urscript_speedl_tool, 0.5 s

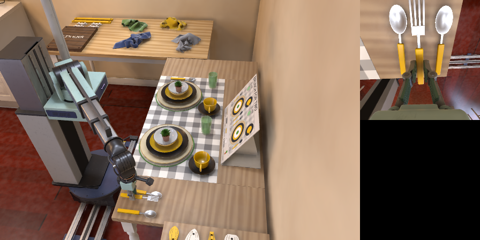R -255 1126 735, 0 100 0, -16 0 -99, 15. Camera 1181, -3 68 73, 100 4 0

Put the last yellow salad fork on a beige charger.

speedl(in_tool([0.005, -0.062, -0.031, 0.00, 0.00, 0.00]), a=5)
rq_move(255)
